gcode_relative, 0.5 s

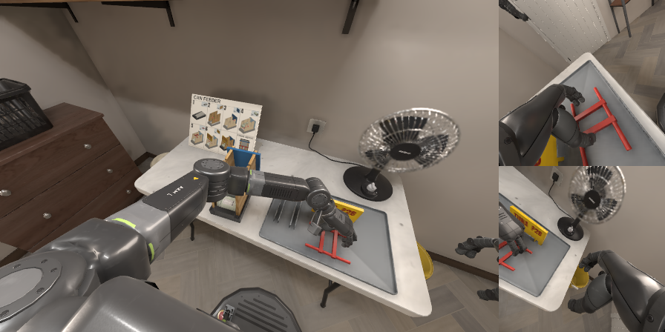R 330 -387 234, 0 0 -100, 100 -7 0, 68, tips 15 5 125, 24 88 125, 7 88 126, -10 40 66, -22 39 60. L 401 -161 46, 0 -3 -100, 7 100 -3, 67, tips 15 -6 124, 24 -88 126, 6 -88 125, -10 -40 66, -21 -39 59. Base. Head 20 43. Camera 88 25 646, 65 25 -71, 34 -94 -2

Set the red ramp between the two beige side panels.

T2 G91 G1 X-0.4 Y0.5 Z-21.7 A0.0 B0.0 C-0.2 S67.8
